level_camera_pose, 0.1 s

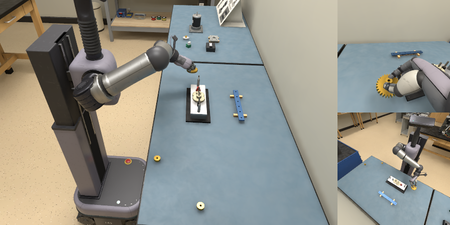R 122 672 1106, 46 74 50, 74 0 -68, 4, tips 13 26 104, 13 49 106, 6 38 53, -8 36 47. Base. Camera 770, 0 66 75, 100 0 0
R531668527546574550574500432004t500500500i500500500m500500500r500500500 B500500500

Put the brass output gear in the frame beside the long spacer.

R526661513555574538557500418000t501512497i502488495
